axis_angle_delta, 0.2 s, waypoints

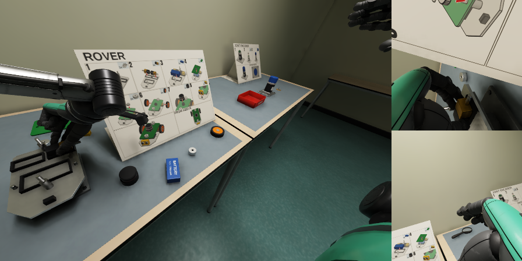R 394 -451 1184, 58 64 -51, 81 -39 44, 96, tips 15 -12 123, 21 106 124, 4 106 125, -13 107 122, -28 104 102. L 547 163 876, -21 63 -74, -95 -32 0, 21, tips 15 -29 125, 23 -65 125, 6 -65 125, -10 -43 56, -22 -42 51. Base. Head -23 22. Camera 226 -36 1146, 69 -35 -63, -36 -92 12

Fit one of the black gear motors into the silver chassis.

right position: 0.0 0.0 0.0
left position: -0.1 0.1 1.0; rotation: -0.95 0.31 0.04 0.5; gripper: 2.5; thumb: 0.0 0.2 0.0; index: 0.0 -0.3 0.1; middle: 0.0 -0.3 0.0; ring: 0.0 0.0 0.0; little: 0.1 0.0 0.0
base: 0.0 0.0 0.0
